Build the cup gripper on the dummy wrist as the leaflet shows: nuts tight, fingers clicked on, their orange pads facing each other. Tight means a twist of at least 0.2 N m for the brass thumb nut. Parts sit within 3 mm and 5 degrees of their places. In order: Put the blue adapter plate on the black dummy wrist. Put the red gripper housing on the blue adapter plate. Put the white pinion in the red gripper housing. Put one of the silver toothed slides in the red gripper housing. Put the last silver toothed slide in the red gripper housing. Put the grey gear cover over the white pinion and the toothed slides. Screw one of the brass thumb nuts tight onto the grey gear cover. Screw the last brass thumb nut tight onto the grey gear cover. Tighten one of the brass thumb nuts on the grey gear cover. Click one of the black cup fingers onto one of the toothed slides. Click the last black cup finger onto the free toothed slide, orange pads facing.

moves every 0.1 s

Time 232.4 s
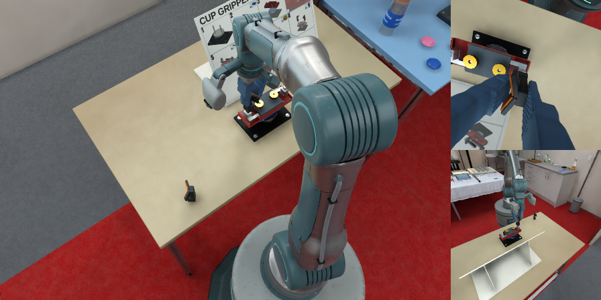C564 R516705387500600500420500441022e539597305

hold
R500500499
R500502500
R499503500
R499503500
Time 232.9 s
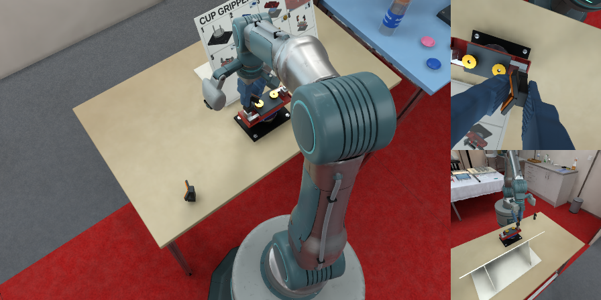C564 R516706387500600500420500441022e538597306

R499503499
R500504499
R500505499
R500505499
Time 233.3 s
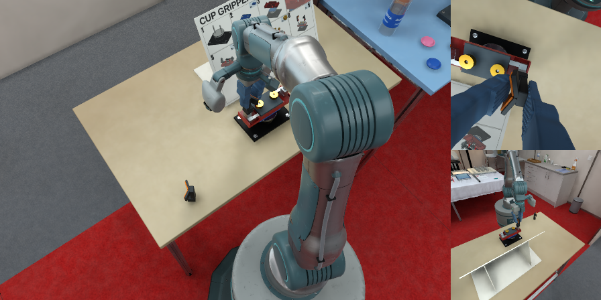C564 R516708387500600500420500440022e538597307

R500504499
R500503499
R500502499
hold
R500500499
R500498499
R500497499
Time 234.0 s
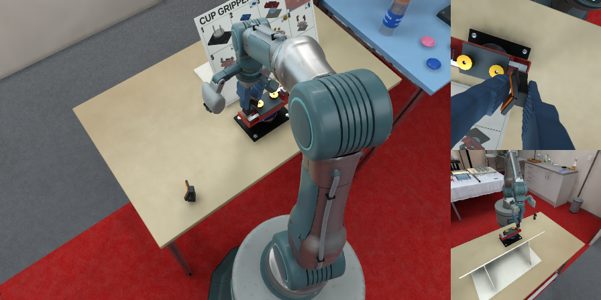C564 R516709387500600500420500441022e538598308

R500496499
hold
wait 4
R500498499
R499499498500500500515
